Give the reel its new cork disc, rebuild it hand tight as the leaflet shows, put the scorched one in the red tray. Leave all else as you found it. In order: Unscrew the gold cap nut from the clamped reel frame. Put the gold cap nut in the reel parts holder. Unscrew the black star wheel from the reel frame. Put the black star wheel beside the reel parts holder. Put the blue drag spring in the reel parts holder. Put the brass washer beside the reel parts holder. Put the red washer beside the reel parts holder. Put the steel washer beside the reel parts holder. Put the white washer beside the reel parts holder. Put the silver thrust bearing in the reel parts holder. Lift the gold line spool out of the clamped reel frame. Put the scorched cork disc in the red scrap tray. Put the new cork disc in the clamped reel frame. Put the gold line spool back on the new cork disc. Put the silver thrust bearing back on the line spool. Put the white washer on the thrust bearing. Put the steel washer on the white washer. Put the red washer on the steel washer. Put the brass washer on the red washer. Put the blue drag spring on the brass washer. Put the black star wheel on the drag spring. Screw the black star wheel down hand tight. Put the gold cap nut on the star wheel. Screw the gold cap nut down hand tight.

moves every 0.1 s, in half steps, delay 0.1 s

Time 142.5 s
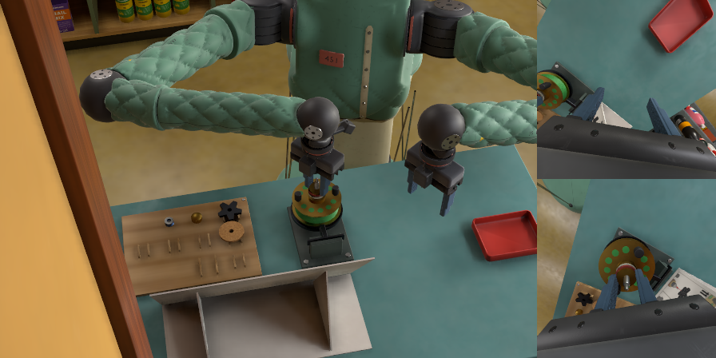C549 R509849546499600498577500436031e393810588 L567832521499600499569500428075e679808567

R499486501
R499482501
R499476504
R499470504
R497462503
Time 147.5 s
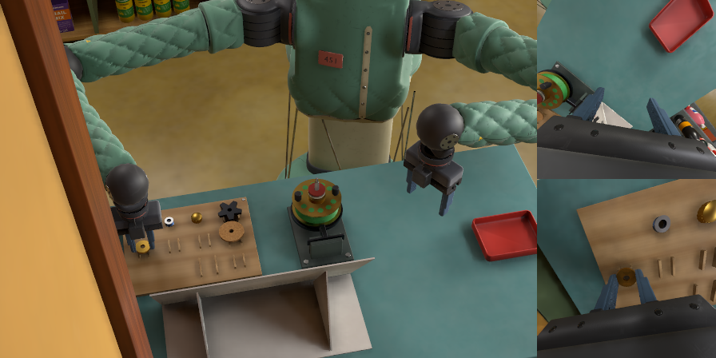C549 R409874526501600498599499517031e353833638 L566831521500600499569500428075e679809567

hold
R503500503
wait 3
R501502501
R501502501500500500515
R501502501500500500512
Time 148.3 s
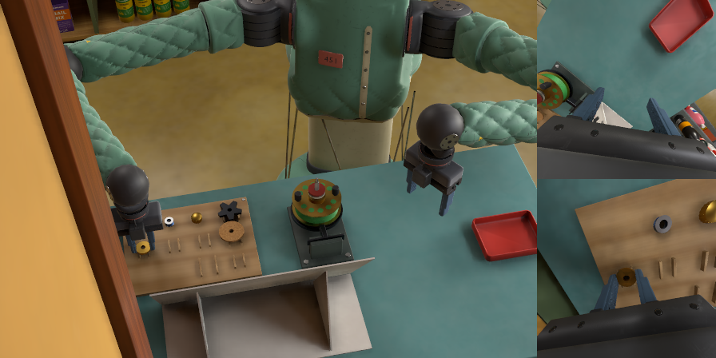C549 R410875526501600498599499517031e353833638 L566831521500600499569500428075e679809567

hold
hold
hold
hold
hold
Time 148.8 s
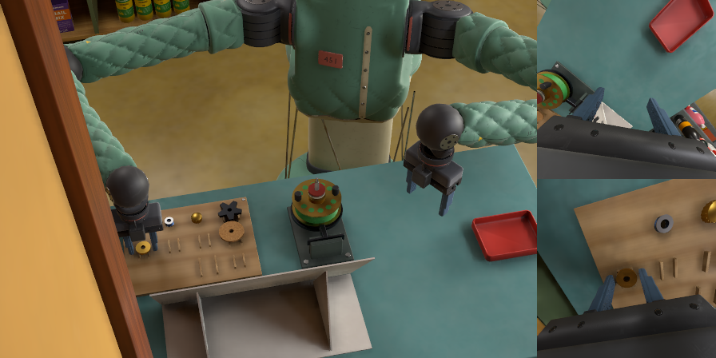C549 R410876526501600498599499517043e353833638 L566831521500600499569500428075e679809567

hold
R506496500
hold
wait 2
R501492501
R501486501
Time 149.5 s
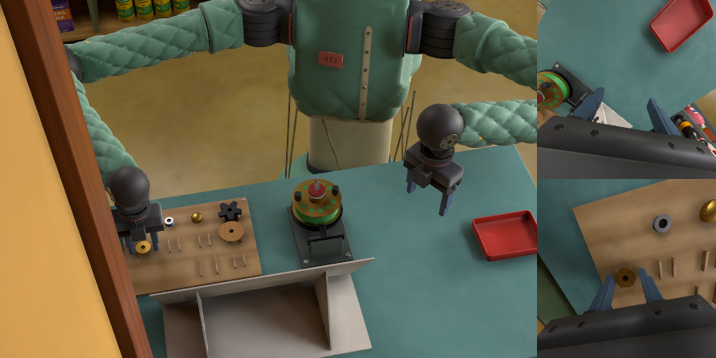C549 R410876526501600498599499517043e353833638 L566831521500600499569500428075e679809567

R501478501e505490489
R501468501
R503456503
R503446503
R510440504500502500500
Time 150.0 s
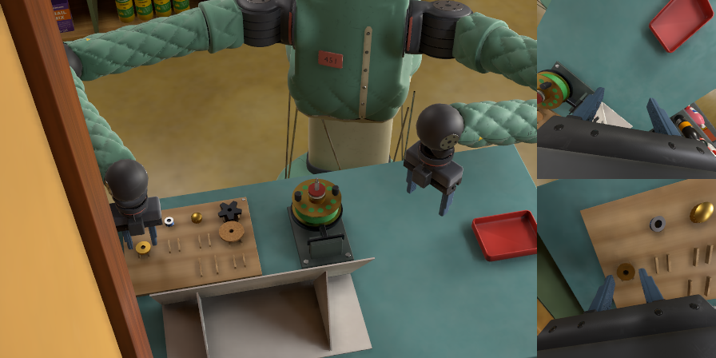C549 R410866526501600498599499517043e353829637 L566831521500600499569500428075e679809567

R521436507500504500500
R541442509500510500500
R561450511500514500500
R572458514500518500500e519478463
R577462515500518500505e520478461
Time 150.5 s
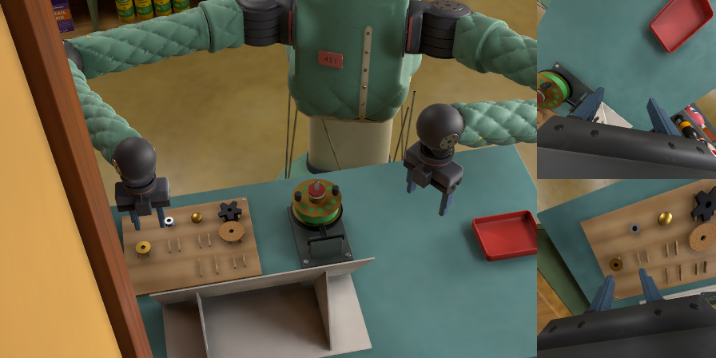C549 R420853528501600498600499508043e356824632 L566832521500600499569500428075e679808567

R580462518500518500500e523480458
R577462518500518500496e526484458
R575460517500518500500e527482457
R574462515501518499500e529480456
R574462515501518499500
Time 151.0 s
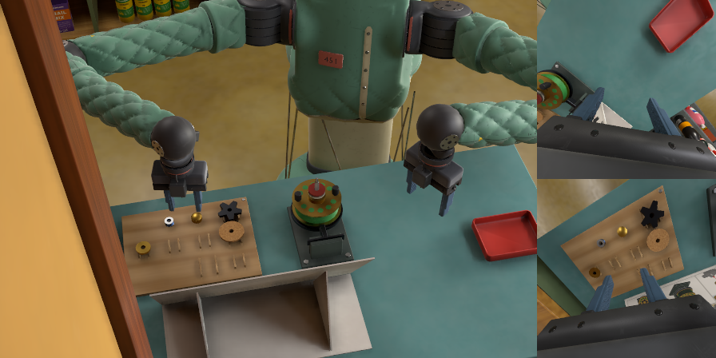C549 R443842532501600498599499489044e362817623 L566831521500600499569500428075e679808567

R572468517500518500500
R574468515500518500500
R572468517500518500500
R574472518500518500500e534476458
R575478520500518500505e536476460
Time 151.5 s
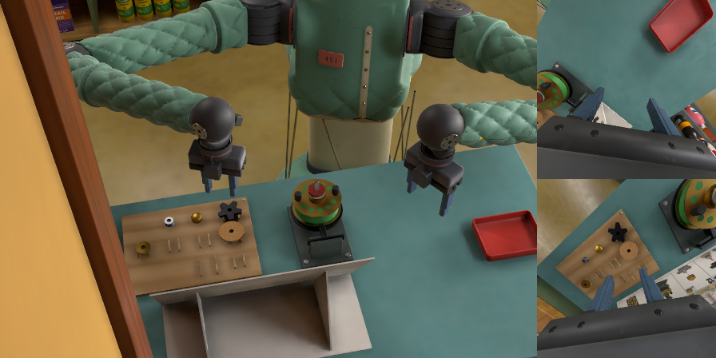C549 R463835537500600498596500471044e370811614 L566832521499600499569500428075e679809567

R578484520500520500500e539482457
R580490515499520499500e540486452
R584494517500520497497e543484452
R581498520501520499500
R578500520500520500500
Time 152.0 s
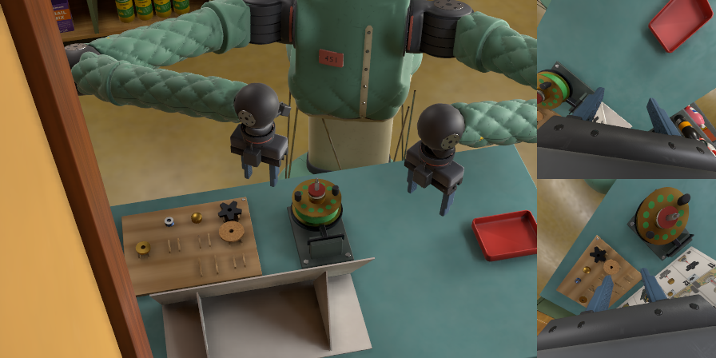C549 R485833541500600498589500453046e380804603 L567832521499600499569500428075e679809567

R578496520500518500500
R580498521500518500500
R578502520499520499500e550484459
R563518516499516499500
R546534513501512499500
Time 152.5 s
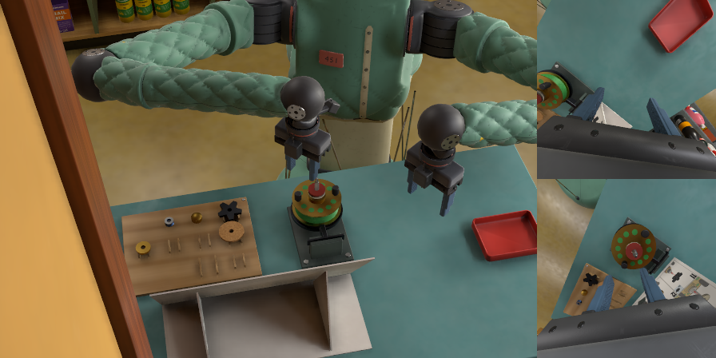C549 R506835546499600498579499439046e392799593 L567832521499600499569500428075e679808567

R523544508501506499500
R506546503
R496538502
R497530500
R499518501
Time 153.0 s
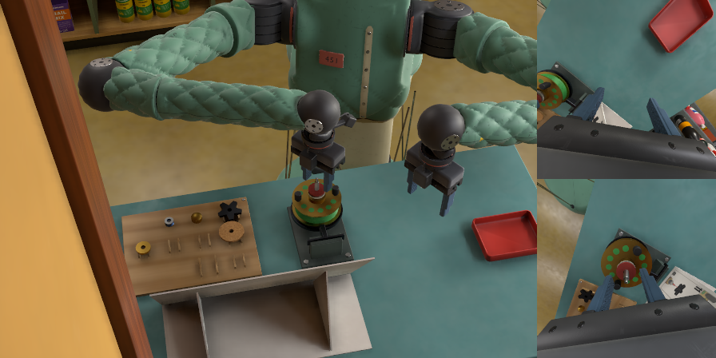C549 R509846546499600498577500437046e393805590 L567832521499600499569500428075e679808567

R500510503
hold
hold
R499498501e501500499
hold
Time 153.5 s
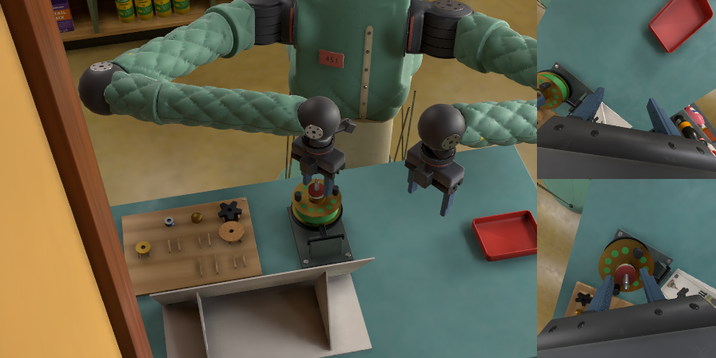C549 R510848546499600498577499437046e393805590 L567832521499600499569500428075e679808567

hold
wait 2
R497498503
R494498503
hold
R497498503
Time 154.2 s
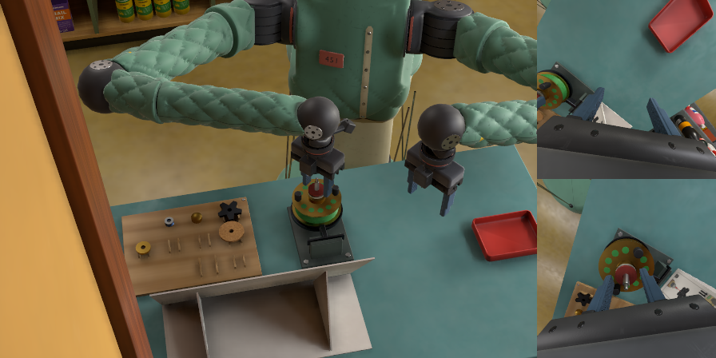C549 R509848546499600498577499437046e393805590 L567832521499600499569500428075e679809567

hold
hold
R500500503
R500502503
R500504503
R500504503
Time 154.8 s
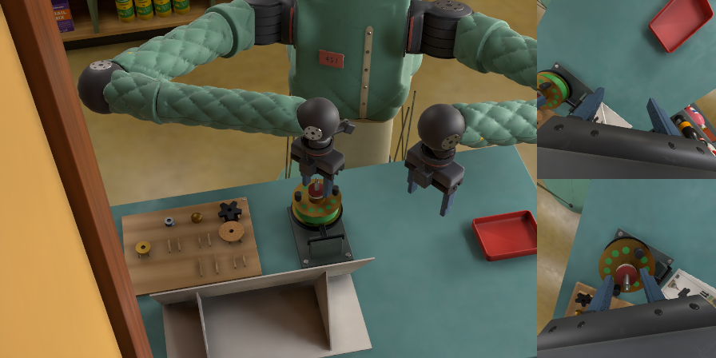C549 R509849546499600498577499437046e393806590 L567832521499600499569500428075e679809567

R500502503
R500502503
R497500503500500500495
R497498503
hold
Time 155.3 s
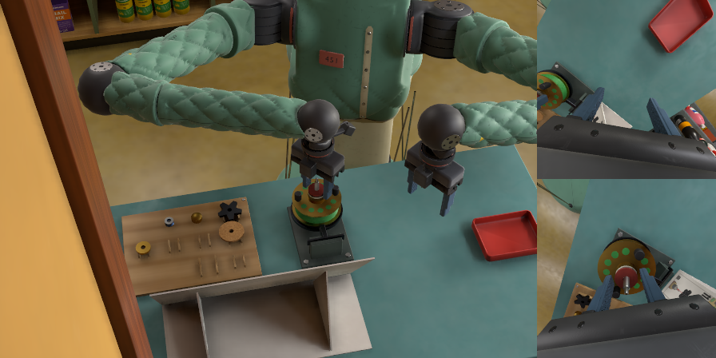C549 R509850546499600498577500437041e393806590 L567832521499600499569500428075e679809567

R500496503499500499495
hold
R499498501500500500495
hold
hold
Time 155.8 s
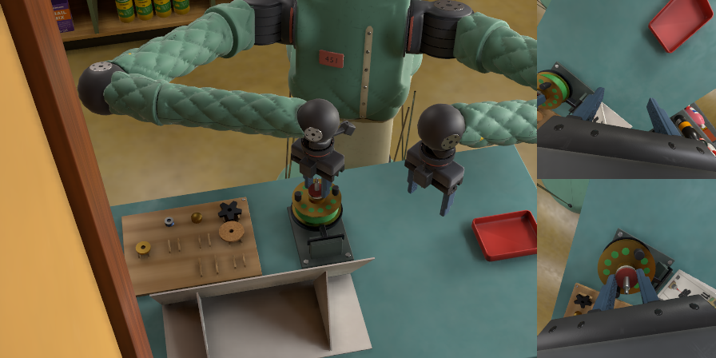C549 R509850546499600498577499437035e393806590 L567832521499600499569500428075e679809567

hold
R497498503500500500495
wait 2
R499496501
R499492501
R499484501
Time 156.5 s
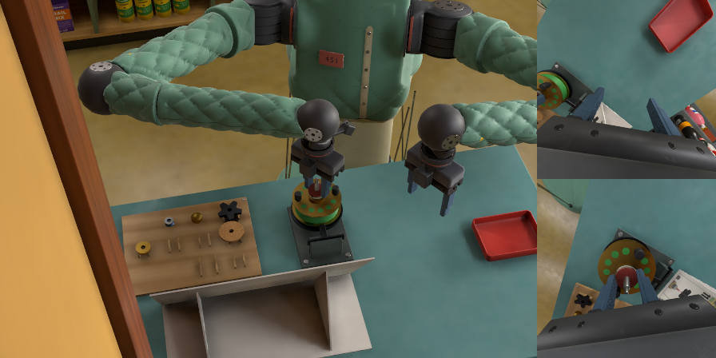C549 R509850546499600498577500437034e393806590 L567832521499600499569500428075e679809567

R499480501
R499474501
R497468503
R497460503
R496456502
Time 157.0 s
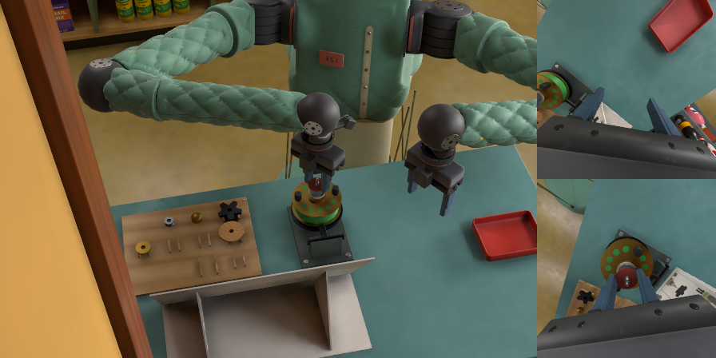C549 R509843546500600498577499437034e393803590 L567832521499600499569500428075e679809567

R492454500
R484458499500496500500e497486506
R459472494500488500500
R433488489500482500500
R422498486500478500500
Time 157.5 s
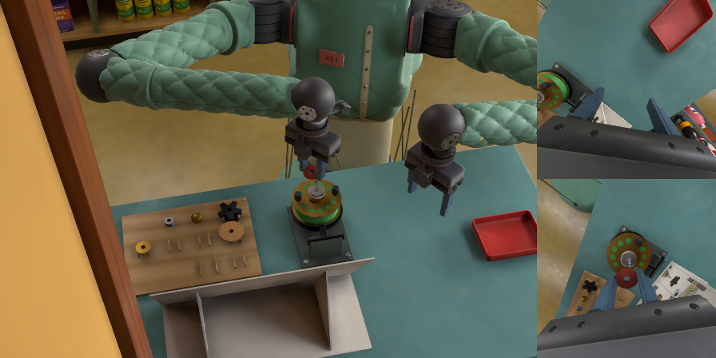C549 R503834545499600498581499442034e388801595 L567832521499600499569500428075e679808567

R423500487500476500500
R425502489500478500500e460526533
R425504489499478501500e463524533
R423506485499478501500e464528532
R423506485500478500500e465528530
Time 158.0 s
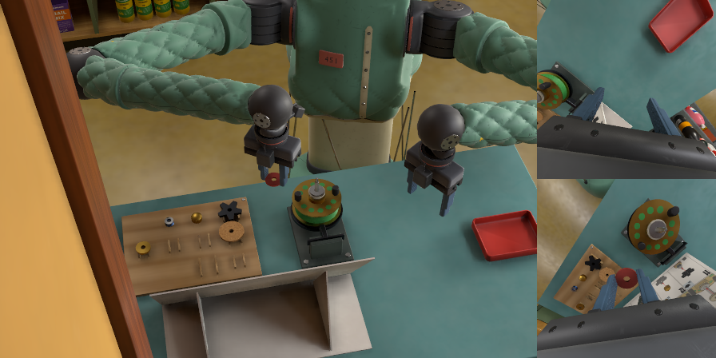C549 R479836540500600498593499463034e376808606 L567831521499600499569500428075e679809567

R425506486500478500500e469528529
R426506487499476501500e471526527
R425506486499476501500e472524529
R425504486500478500500
R425504489500478500500
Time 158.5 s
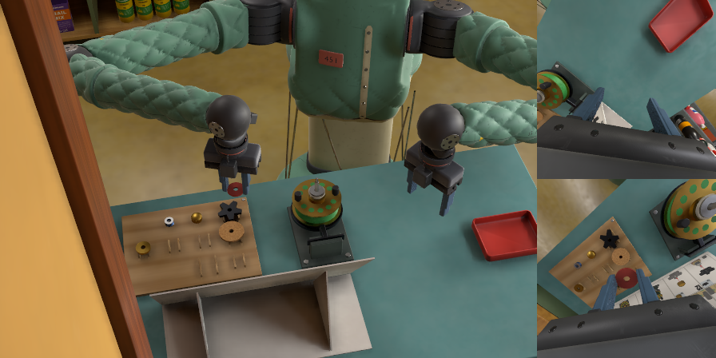C549 R460838536501600498598499482034e367814616 L566832521499600499569500428075e679809567

R426502487500478500500
R426504487500478500500
R428508489499478501500e482516524
R428516489499478501500e482516524
R433524489500480500500e486520520
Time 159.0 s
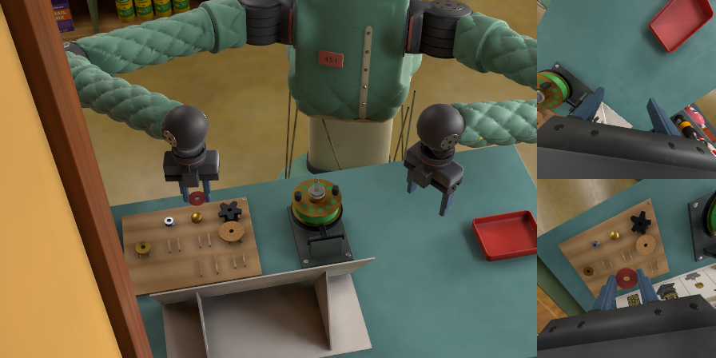C549 R440840532501600498600499503034e360818625 L566832521499600499569500428075e679808567

R446532490500484500500
R460538492499488501500
R476538496499492501500
R487542499
R494540500500498500500
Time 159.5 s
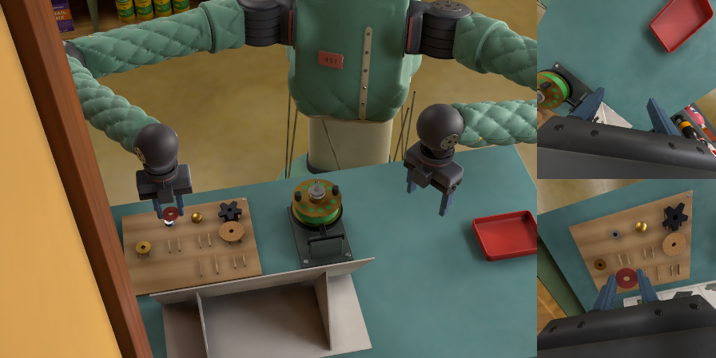C549 R428851529502600498599499516034e357824630 L566831521500600499569500428075e679809567

R499538501500498500500
R501540501
R501540501
R500538503
R500538503e503512491
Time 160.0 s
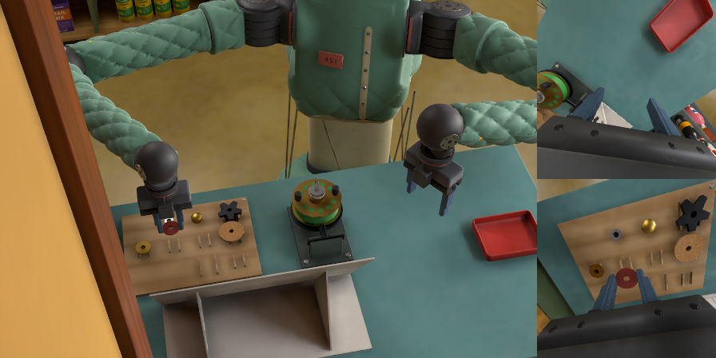C549 R427863529502600498599499517034e356829632 L566831521500600499569500428075e679809567

R501532501
R503528503
R501524501
R501514499
R501508501
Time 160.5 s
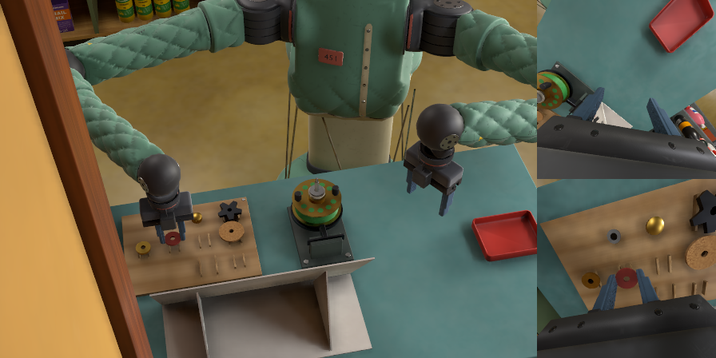C549 R427872529502600498599499516034e356831632 L566832521500600499569500428075e679808567

R501504501
R501504501
R503504503
R503504503
R501504501
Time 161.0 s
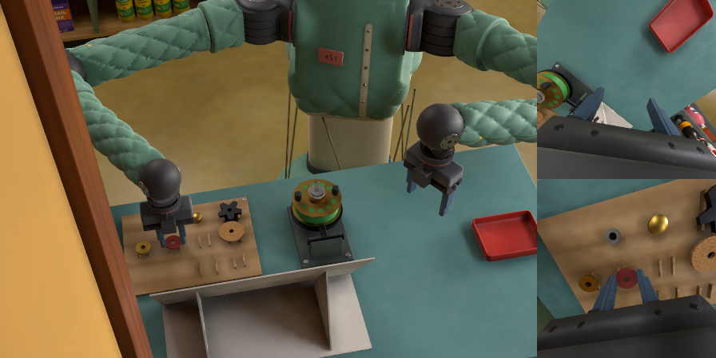C549 R427874529502600498599499516034e356832632 L566831521500600499569500428075e679808567

R501504501
R501502501
R501500501
hold
hold
R501500501500500500515
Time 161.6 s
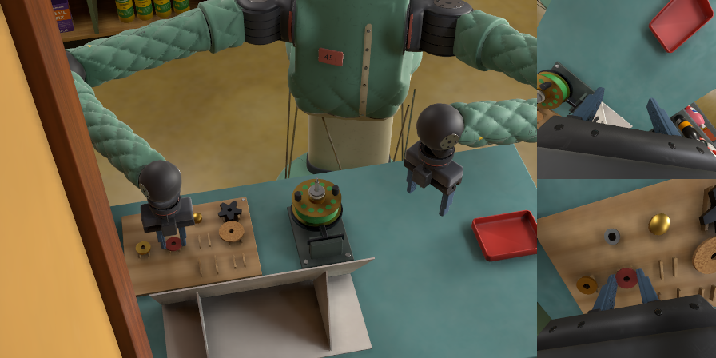C549 R427875529501600498599499516034e355833632 L566831521500600499569500428075e679808567

R501500501500500500512
hold
hold
hold
hold
hold
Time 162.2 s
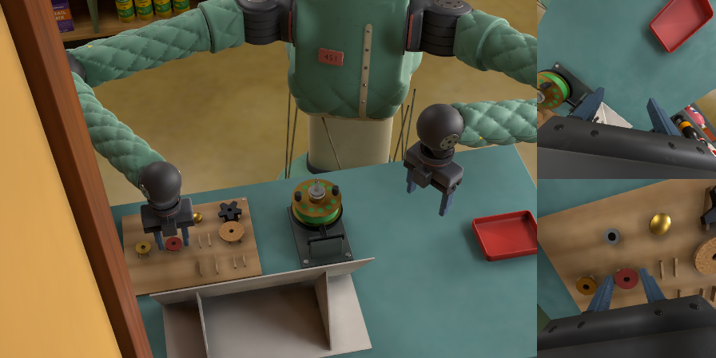C549 R427876529502600498599499516046e355833632 L566831521500600499569500428075e679808567

hold
hold
hold
R504494501
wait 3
R503492503
R503486503
R501476501
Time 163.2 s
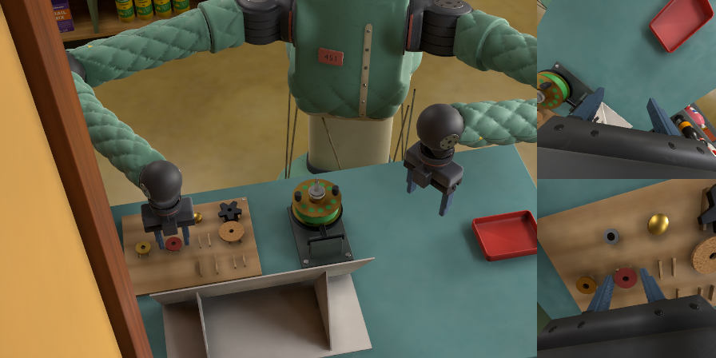C549 R427874529502600498599499516046e356832632 L566831521500600499569500428075e679808567

R501464501
R501452501
R503442503
R513436504500504500500
R524436507500508500500
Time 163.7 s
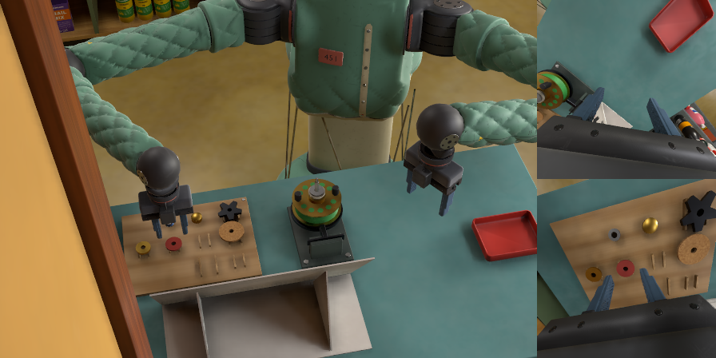C549 R428862529502600498599499515046e357828631 L566831521500600499569500428075e679808567

R544440509500512500500
R563448513501518501500
R572456514501520501500
R574456515500520500500
R572458517500520500500e529476458
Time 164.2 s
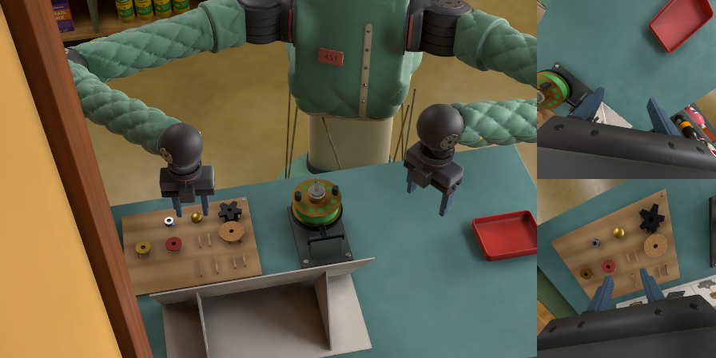C549 R446847533501600498600499497046e362823622 L566832521500600499569500428075e679808567

R570458517500522500503e530474460
R571458518500522500500e530478460
R571460518500520500500e533478457
R572464517500520500495e536478457
R574466515500522500500e539476454
